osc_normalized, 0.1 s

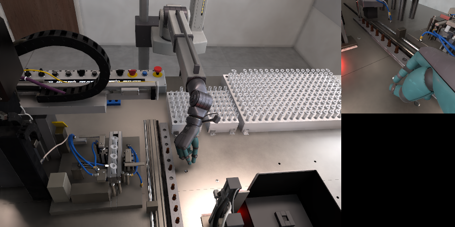R 1006 -49 37, 42 24 -88, 52 -85 1, 0, tips 16 41 123, 16 59 121, 6 36 86, -9 32 78, -18 33 70. Camera 1540 -258 822, -70 14 -70, 12 99 8

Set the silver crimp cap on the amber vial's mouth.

[-0.062, 0.031, -0.010, -0.017, 0.046, 0.044, 1.00, 0.000, 0.000, 0.000, 0.000, 0.000, 0.000, 0.000, 0.000, 0.000, 0.000, 0.000, 0.000, 0.000, 0.000, 0.000]
